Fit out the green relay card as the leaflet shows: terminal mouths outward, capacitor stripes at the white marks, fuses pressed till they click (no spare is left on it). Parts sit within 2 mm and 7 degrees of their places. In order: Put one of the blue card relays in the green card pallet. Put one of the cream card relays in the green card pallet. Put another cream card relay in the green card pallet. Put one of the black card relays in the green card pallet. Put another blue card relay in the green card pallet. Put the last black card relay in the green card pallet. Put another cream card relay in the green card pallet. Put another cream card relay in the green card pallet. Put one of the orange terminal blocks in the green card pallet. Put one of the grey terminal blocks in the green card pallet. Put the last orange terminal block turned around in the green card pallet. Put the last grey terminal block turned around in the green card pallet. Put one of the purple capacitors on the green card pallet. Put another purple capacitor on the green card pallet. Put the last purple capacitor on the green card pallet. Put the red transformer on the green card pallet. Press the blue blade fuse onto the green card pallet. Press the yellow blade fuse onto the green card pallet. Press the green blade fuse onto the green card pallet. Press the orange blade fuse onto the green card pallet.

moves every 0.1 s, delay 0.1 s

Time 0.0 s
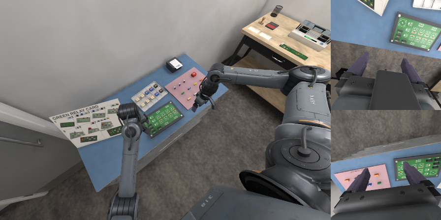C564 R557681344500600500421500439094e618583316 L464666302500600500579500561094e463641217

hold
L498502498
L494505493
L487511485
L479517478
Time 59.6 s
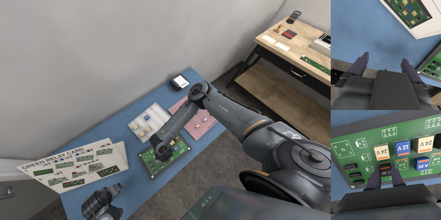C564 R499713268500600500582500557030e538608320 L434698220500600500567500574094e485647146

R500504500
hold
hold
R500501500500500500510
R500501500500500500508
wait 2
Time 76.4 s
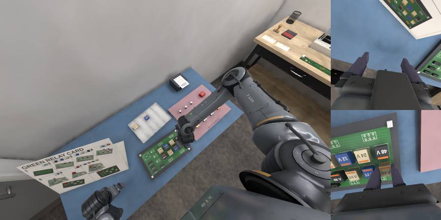C564 R528713288500600500582500558030e573599329 L434699220500600500567500574094e485647146

R500503499
R500501499
hold
R501502498
R501503499
R500505499
hold
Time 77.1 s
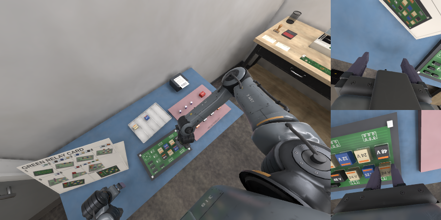C564 R528713288500600500582500558030e573599329 L434698220500600500567500574094e485647146

hold
R500503500
R501501500
hold
R502501501
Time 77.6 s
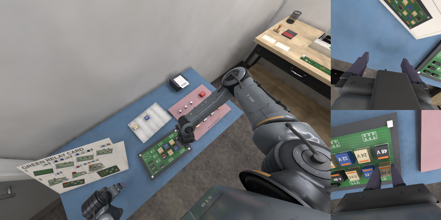C564 R528713288500600500582500558030e573598329 L434698219500600500567500574094e485647146

R500501501
R499501501
R498501499
R499501498
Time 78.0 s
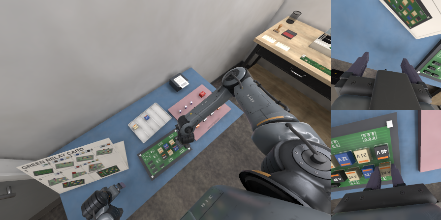C564 R528713288500600499582500558030e573599329 L434698220500600500567500574094e485647146

R501501498
R503501499
R503501501
R501502502
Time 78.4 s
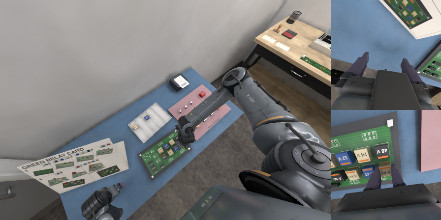C564 R528713288500600499582500558030e574599329 L434698219500600500567500574094e485647146

R500503502
R499505501
R499506500
hold
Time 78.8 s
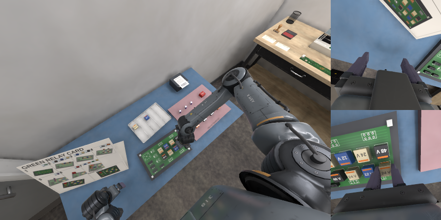C564 R528713288500600500582500558030e573599329 L434699220500600500567500574094e485647146

hold
R499503501
R499501501
R498501500
R499500498
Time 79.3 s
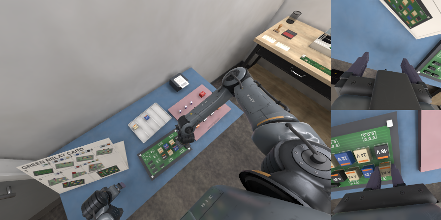C564 R528713288500600499582500558030e573599329 L434698219500600500567500574094e485647146

R500500499
R502500500
R501500502
R500500503
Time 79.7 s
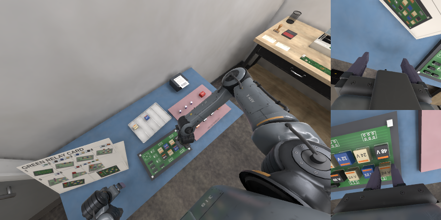C564 R528713288500600499582500558030e574599329 L433698219500600500567500574094e485647146

R498500502
R497500501
R498500499
R499500498
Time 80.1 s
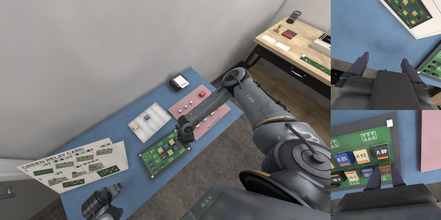C564 R528714288501600499582500558030e573599329 L434698219500600500567500574094e485647146

R499501499
R500503500
R500503501
hold
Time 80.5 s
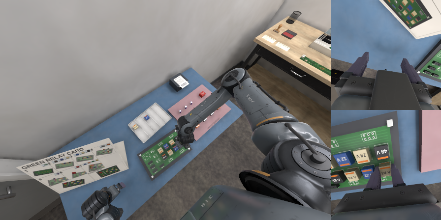C564 R528714288500600499582500558030e573599329 L434698219500600500567500574094e485647146

hold
R499501500500500500510
R499501500500500500508
hold
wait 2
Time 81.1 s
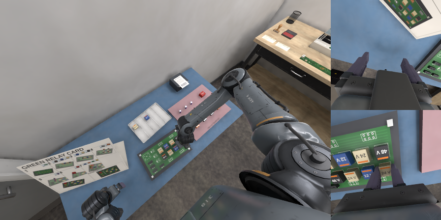C564 R528714288500600499582500558037e573599329 L434699219500600500567500574094e485647146

R500501500
hold
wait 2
R500495500
R501488501
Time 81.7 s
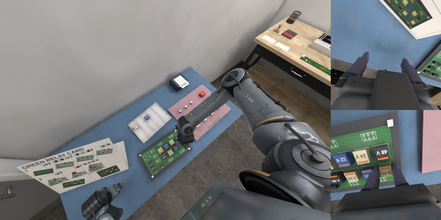C564 R528714288500600499582500558038e573599329 L434698219500600500567500574094e485647146

R504478504e506485505
R509473510
R521480523500498500500
R533491535500497500508
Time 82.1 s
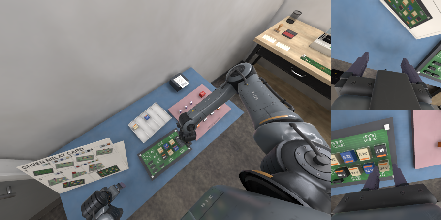C564 R531704291500600499581501558038e582591331 L433698219500600500567500574094e485647146

R540497540500497500500
R541500541500497500500e553486484
R539501541500498500500e550491480
R537503538501498500500e537491483
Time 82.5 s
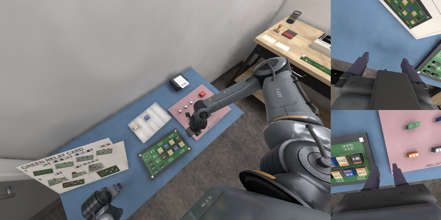C564 R548703309500600499579500562042e605584324 L434698219500600500567500574094e485647146

R529510530501498500500
R519516520500498500500
R509516510
R503512503
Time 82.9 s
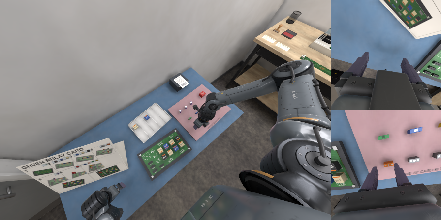C564 R559708321500600499577500564046e610584322 L433698219500600500567500574094e485647146

R501507500
hold
R500500500
hold
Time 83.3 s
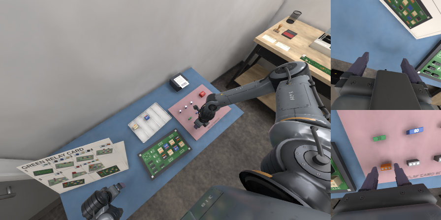C564 R560711321500600500577500564046e609584322 L434698219500600500567500574094e485647146

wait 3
R500503500
R500506500
R500509499
R501510499
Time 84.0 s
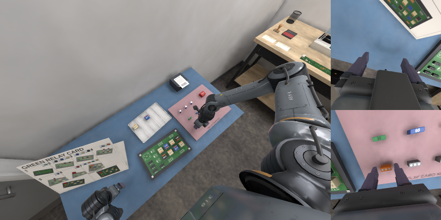C564 R560713321500600500577500564046e608586323 L434698219500600500567500574094e485647146

R501509499
R501507499
hold
hold
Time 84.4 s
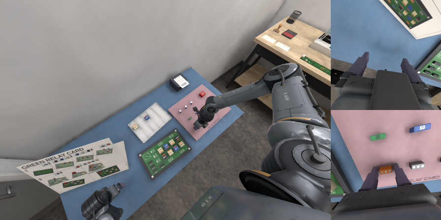C564 R560716321500600500577500564046e607587323 L434698219500600500567500574094e485647146

R499500501501500500475
hold
hold
hold
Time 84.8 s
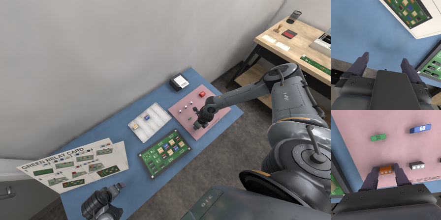C564 R560716321500600500577500564046e607587323 L434698219500600500567500574094e485647146

hold
hold
hold
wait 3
R500494500
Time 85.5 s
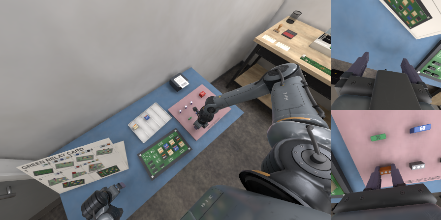C564 R560716321500600500577500564030e607587323 L434698219500600500567500574094e485647146

R500487499
R498477497
R494470491
R483475477500501500500
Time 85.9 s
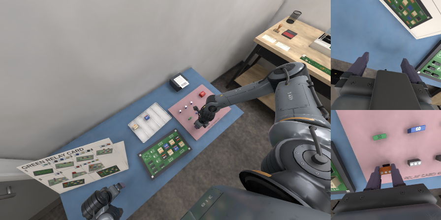C564 R559708320500600501577500564030e611583321 L434698219500600500567500574094e485647146

R472486461499502500500e483504509
R465494452499503500500e468511515
R464498451500503500500
R465501451500502500500
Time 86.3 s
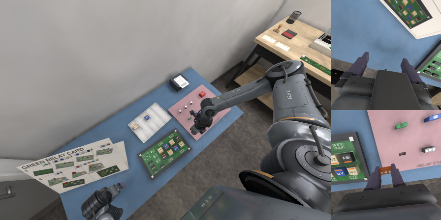C564 R546703303500600500579500561030e599588326 L433699219500600500567500574094e485647146

R465501452500502500500
R468503457500502500500
R474506464500502500500e453523501
R483514476500502500500
